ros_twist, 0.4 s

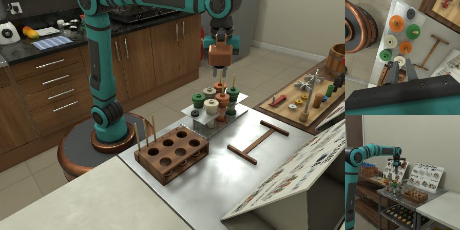R 718 -27 213, 0 0 -100, 94 34 0, 20. Camera 997 -751 570, -46 69 -56, 85 52 -5

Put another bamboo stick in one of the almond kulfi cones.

twist: {linear: {x: -0.113, y: -0.222, z: -0.021}, angular: {x: 0.00, y: 0.00, z: 0.00}}
gripper: {position: 0.020}
